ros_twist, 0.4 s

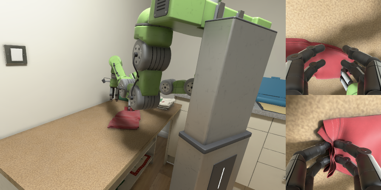R 587 1 17, -8 5 -100, -88 47 10, 1, tips 18 -10 144, 18 7 143, -18 8 143, -18 -9 144. L 575 148 125, 5 -3 -100, 88 -47 6, 35, tips 18 25 146, 18 -25 147, -18 -25 146, -18 25 147. Base. Camera -399 508 466, 82 -50 -28, -49 -87 10

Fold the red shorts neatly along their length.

right_twist: {linear: {x: 0.000, y: 0.000, z: 0.009}, angular: {x: -0.01, y: -0.01, z: 0.00}}
right_gripper: {position: 0.000}
right_thumb: {thumb_x: 0.000, thumb_y: 0.000, thumb_z: 0.000}
right_index: {index_x: 0.000, index_y: 0.000, index_z: 0.000}
right_middle: {middle_x: 0.000, middle_y: 0.000, middle_z: 0.000}
right_ring: {ring_x: 0.000, ring_y: 0.000, ring_z: 0.000}
left_twist: {linear: {x: 0.000, y: 0.000, z: 0.000}, angular: {x: 0.00, y: 0.00, z: 0.00}}
left_gripper: {position: 0.034}
left_thumb: {thumb_x: 0.000, thumb_y: 0.000, thumb_z: 0.000}
left_index: {index_x: 0.000, index_y: 0.000, index_z: 0.000}
left_middle: {middle_x: 0.000, middle_y: 0.000, middle_z: 0.000}
left_ring: {ring_x: 0.000, ring_y: 0.000, ring_z: 0.000}
cmd_vel: {linear: {x: 0.000, y: 0.000}, angular: {z: 0.000}}
